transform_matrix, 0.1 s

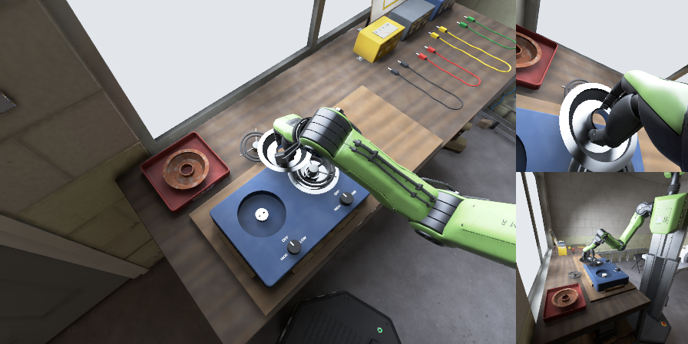R 513 -325 138, 0 0 -100, 80 -60 0, 22, tips 17 22 124, 15 72 125, 6 45 63, -10 43 56. Base. Camera 372 13 696, 26 -40 -88, -85 -52 -2
matrix: 0.601 0.800 0.002 0.513 0.800 -0.601 -0.004 -0.325 -0.002 0.004 -1.000 0.138; gripper: 0.022; thumb: 0.017 0.022 0.124; index: 0.015 0.072 0.125; middle: 0.006 0.045 0.063; ring: -0.010 0.043 0.056
base: 0.000 0.000 0.000

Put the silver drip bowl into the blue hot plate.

matrix: 0.485 0.875 0.000 0.507 0.875 -0.485 0.006 -0.285 0.005 -0.003 -1.000 0.139; gripper: 0.007; thumb: 0.017 0.037 0.121; index: 0.017 0.056 0.122; middle: 0.006 0.044 0.063
